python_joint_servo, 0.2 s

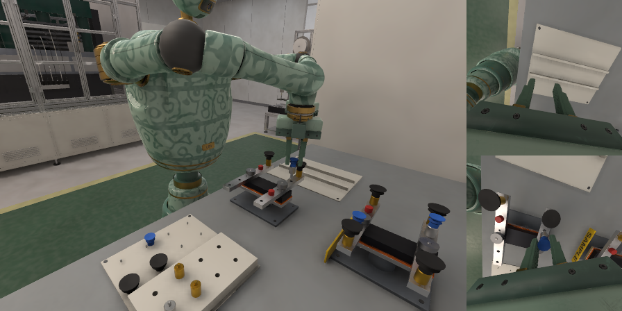R joints 104 4 -107 77 -105 91 -77, 489 21 149, 0 0 -100, 87 50 0, 22. L joints 106 65 -107 129 118 -98 4, 367 271 151, 0 0 -100, 100 1 0, 37. Torso joints 365. Base. Camera 754 -508 393, -63 67 -38, 72 69 2
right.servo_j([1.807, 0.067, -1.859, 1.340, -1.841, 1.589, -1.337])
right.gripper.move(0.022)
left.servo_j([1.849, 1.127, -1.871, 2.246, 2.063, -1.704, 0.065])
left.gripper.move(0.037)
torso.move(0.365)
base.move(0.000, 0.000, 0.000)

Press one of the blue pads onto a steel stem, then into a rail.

right.servo_j([1.802, 0.062, -1.862, 1.328, -1.841, 1.586, -1.342])
right.gripper.move(0.011)
